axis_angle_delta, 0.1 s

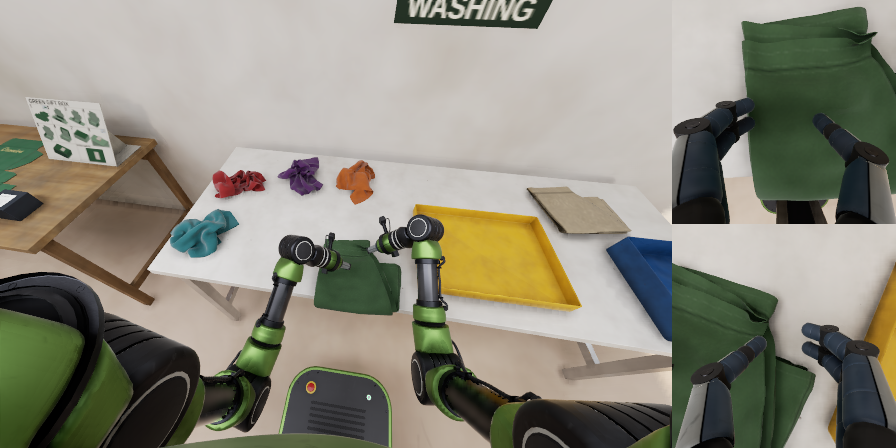R 575 -86 87, 46 12 -88, 47 -87 13, 39, tips 0 -28 146, 12 28 147, -12 27 147. L 491 77 62, 39 -6 -92, -13 -99 1, 64, tips 0 41 146, 12 -40 147, -12 -40 147. Base. Head 8 52. Camera 107 10 790, 61 9 -79, 14 -99 0

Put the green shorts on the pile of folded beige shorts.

right position: 0.0 0.9 -0.9; rotation: 0.31 0.43 -0.85 10.1; gripper: 4.2; thumb: 0.0 -0.2 0.0; index: 0.0 0.1 0.0; middle: 0.0 0.2 0.0
left position: 3.4 2.9 0.0; rotation: -0.04 0.92 -0.39 1.0; gripper: 5.3; thumb: 0.0 -0.6 0.0; index: 0.0 0.5 0.0; middle: 0.0 0.7 0.0
base: 0.0 0.0 0.0
